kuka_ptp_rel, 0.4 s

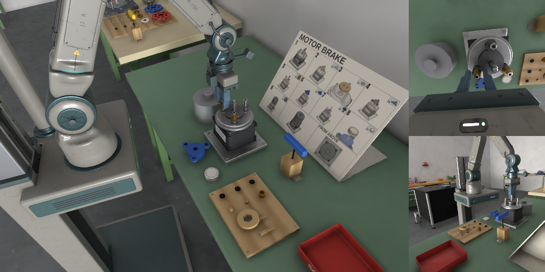R joints -3 21 2 121 -1 37 -3, 474 40 156, 0 1 -100, 16 -99 -1, 28. Torso joints 545. Base. Camera 247 -672 737, 15 70 -70, 95 -29 -8

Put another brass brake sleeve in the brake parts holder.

PTP_REL {A1 -0.03, A2 0.28, A3 -0.02, A4 0.08, A5 -0.02, A6 -0.31, A7 0.03}
